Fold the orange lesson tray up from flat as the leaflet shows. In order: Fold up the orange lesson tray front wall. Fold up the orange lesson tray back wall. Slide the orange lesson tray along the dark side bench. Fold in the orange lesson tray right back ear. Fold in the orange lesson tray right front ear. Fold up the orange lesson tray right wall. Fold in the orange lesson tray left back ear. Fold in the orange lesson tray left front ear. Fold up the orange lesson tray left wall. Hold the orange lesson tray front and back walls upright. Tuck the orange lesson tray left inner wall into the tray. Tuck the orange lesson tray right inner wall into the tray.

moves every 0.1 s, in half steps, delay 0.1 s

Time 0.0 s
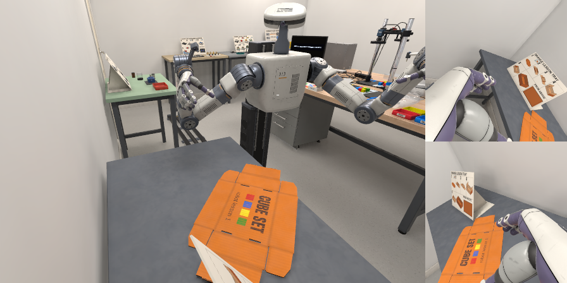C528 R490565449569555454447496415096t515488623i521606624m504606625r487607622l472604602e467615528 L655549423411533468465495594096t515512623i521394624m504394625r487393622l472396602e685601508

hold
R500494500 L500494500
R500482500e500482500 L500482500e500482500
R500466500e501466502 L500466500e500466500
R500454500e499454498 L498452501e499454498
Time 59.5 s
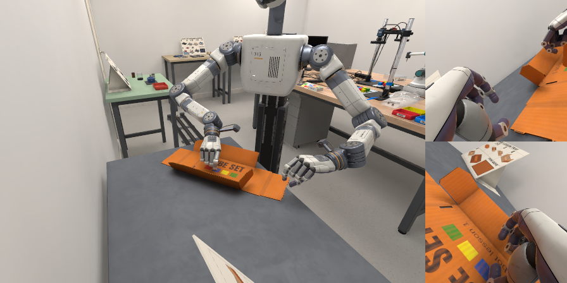C528 R500629428497588452499452412022t512521606i517572607m506543574r490540566l479539560e457589542 L560618398435574483572567519014t517473621i517433618m506455562r490457556l478458551e660598469

Rt504492500
Rt508491500
Rt504492500 L488518497
Rt508491500 L475534502
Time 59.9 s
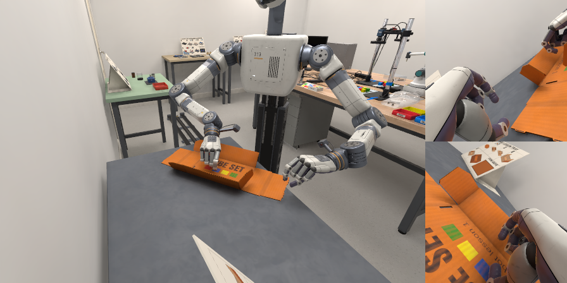C528 R500629428497588452499452412022t512521606i517572607m506543574r490540566l479539560e457589542 L559618398436574483572567519014t517473621i517433618m506455562r490457556l478458551e660598469

Rt504492500 L473544503
Rt508491500 L480542500
Rt504492500 L481530502
Rt508491500 L476516506
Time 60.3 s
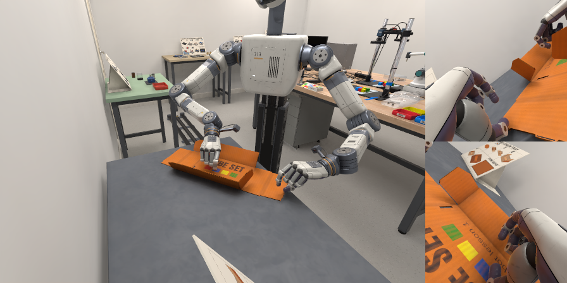C528 R500629428497588452499452412022t512521606i517572607m506543574r490540566l479539560e457589542 L555625399435574483572567519014t517473621i517433618m506455562r490457556l478458551e656602471

Rt504492500 L469508509
Rt508491500 L467506510
Rt504492500 L473506507
Rt508491500
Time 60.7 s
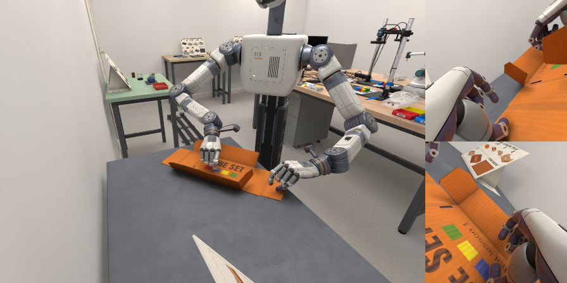C528 R500629429497588452499452412022t512521606i517572607m506543574r490540566l479539560e457589542 L550626403436574483572567519014t517473621i517433618m506455562r490457556l478458551e654604471

Rt504492500
Rt508491500
Rt504492500
Rt508491500 L504494490e512488493
Rt504492500 L517474484
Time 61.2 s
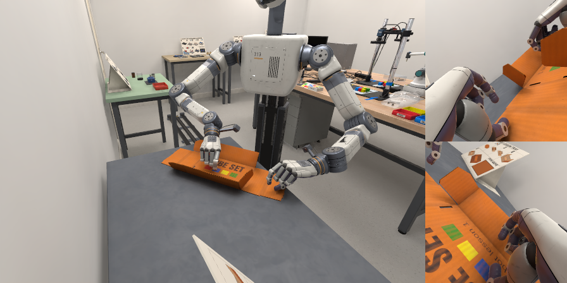C528 R500629429497588452499452412022t512521606i517572607m506543574r490540566l479539560e457589542 L549626403436574483572567519014t517473621i517433618m506455562r490457556l478458551e654604471

Rt508491500 L536464472
Rt504492500 L553472462
Rt508491500 L544486466
Rt504492500 L519498479
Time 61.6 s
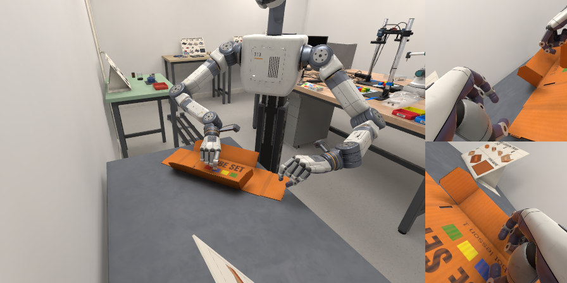C528 R500629429497588452499452412022t512521606i517572607m506543574r490540566l479539560e457589542 L558618398436574482572567519014t517473621i517433618m506455562r490457556l478458551e659599469

Rt508491500
Rt504492500
Rt508491500 Lt499499500
Rt504492500 Lt497501500i499498501m500500501r500500501l500500501
Rt508491500 Lt499513503i499488505m500501505r500500503
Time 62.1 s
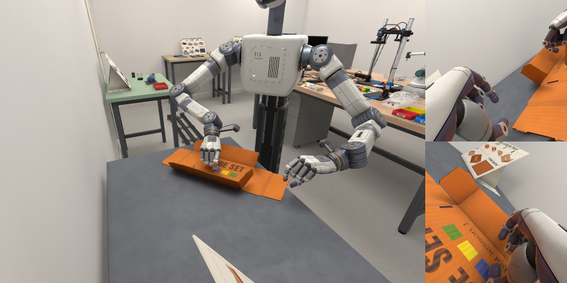C528 R500629428497588452499452412022t512521606i517572607m506543574r490540566l479539560e457589542 L560618397436574483572567519014t516473621i517433618m506455562r490457556l478458551e660598469

Rt504492500 Lt499523504i498478507m500499508r500502508l501502505
Rt508491500 Lt500523502m500501509r500502505l501502507
Rt504492500 Lt500515500i500487501m500501507r500501503l501502506
Rt508491500 Lr500500502l500501504
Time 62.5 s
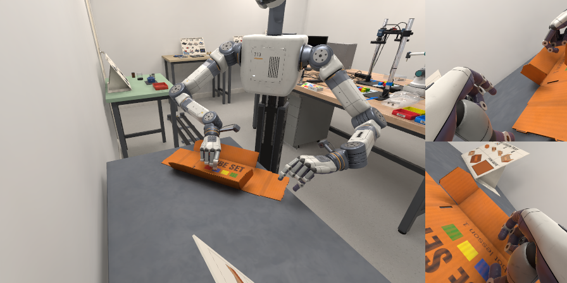C528 R500629428497588452499452412022t512521606i517572607m506543574r490540566l479539560e457589542 L559618397436574483572567519047t515496625i515411626m506456572r490459562l479460557e660598469

Rt504492500 Li500497500l500500502
Rt508491500 Lr500500502
Rt504492500 Lr500500502
Rt508491500
Rt504492500
Rt508491500
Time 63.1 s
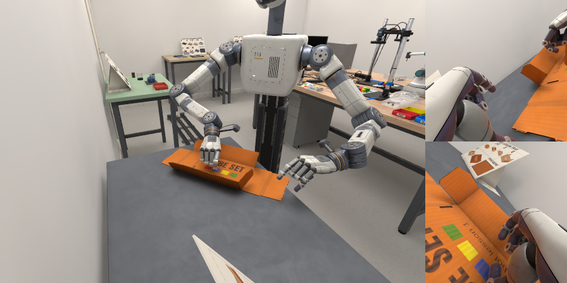C528 R500629428497588452499452412022t512521606i517572607m506543574r490540566l479539560e457589542 L559618397436574483572567519053t515500624i515407625m506457574r490459566l478461560e660599469

Rt504492500 Lt500498500
Rt508491500 L494508496t500495498i500504498
Rt504492500 L487512499t500494496
Rt508491500 L483516501t500495494i500505494
Rt504492500 L484516503t501491501i501509501m500500499r500500499l501500499
Rt508491500 L486526502t500501500i500501497m500499500r500501500l501500500
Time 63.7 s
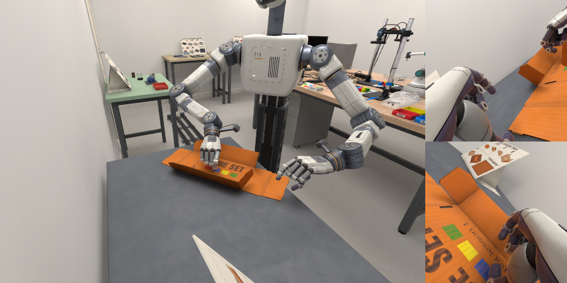C528 R500629429497588452499452412022t512521606i517572607m506543574r490540566l479539560e457589542 L558619398436574483572567519043t515493620i515413621m506457574r490459566l478461560e659599469

Rt504492500 L486540502t501501498
R500550496t508491500 L481540502t499503496i500497496m500500501r500500501
R502550495t504492500 L472524505i500499499
Rt508491500 L465512510e494502496
